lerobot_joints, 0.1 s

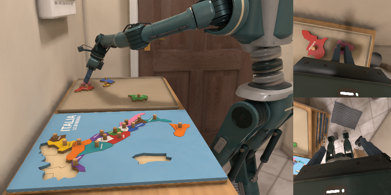R joints 96 34 -61 118 -69 115 -90, 332 -120 331, 0 0 -100, 0 -100 0, 110. L joints 63 42 -65 50 -133 70 -115, 619 498 34, 25 36 -90, 82 -57 0, 13. Torso joints 442. Base. Camera -607 1014 375, 77 -55 -32, -59 -81 0
{"right_j1.pos": 95.9, "right_j2.pos": 34.1, "right_j3.pos": -61.0, "right_j4.pos": 118.2, "right_j5.pos": -68.8, "right_j6.pos": 115.4, "right_j7.pos": -89.7, "right_grip.pos": 100, "left_j1.pos": 63.3, "left_j2.pos": 42.4, "left_j3.pos": -64.5, "left_j4.pos": 49.8, "left_j5.pos": -133.1, "left_j6.pos": 70.2, "left_j7.pos": -115.0, "left_grip.pos": 11, "t1.pos": 441.9, "forward.pos": 0.0, "left.pos": 0.0, "turn_left.pos": 0.0}

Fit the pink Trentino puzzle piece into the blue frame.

{"right_j1.pos": 95.9, "right_j2.pos": 34.1, "right_j3.pos": -61.0, "right_j4.pos": 118.2, "right_j5.pos": -68.8, "right_j6.pos": 115.4, "right_j7.pos": -89.7, "right_grip.pos": 100, "left_j1.pos": 63.3, "left_j2.pos": 42.4, "left_j3.pos": -64.5, "left_j4.pos": 49.8, "left_j5.pos": -133.1, "left_j6.pos": 70.2, "left_j7.pos": -115.0, "left_grip.pos": 0, "t1.pos": 441.9, "forward.pos": -0.1, "left.pos": 0.0, "turn_left.pos": 0.0}
